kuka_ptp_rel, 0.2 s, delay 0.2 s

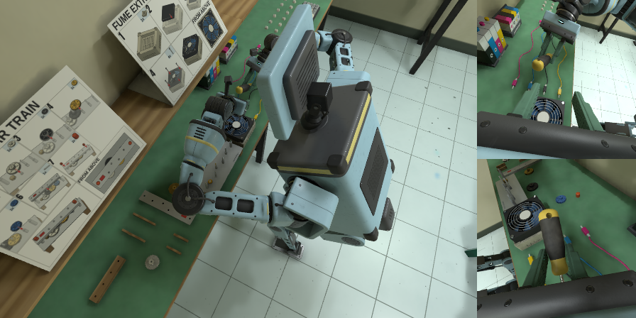R joints 102 77 -60 121 116 -57 -35, 473 -237 921, 23 72 -66, 95 -31 0, 30. L joints 130 28 -76 112 105 -53 -5, 436 -75 1020, 0 -78 -63, -100 0 0, 55. Torso joints 298. Base. Camera 119 595 1892, 21 -43 -88, -90 -43 0

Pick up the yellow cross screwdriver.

R: PTP_REL {A1 -1.11, A2 -0.66, A3 1.94, A4 -3.04, A5 7.24, A6 -3.59, A7 -8.41}
R: GRIP(0.0)
L: PTP_REL {A1 -0.46, A2 -3.82, A3 0.16, A4 -3.80, A5 -0.92, A6 0.81, A7 -0.29}
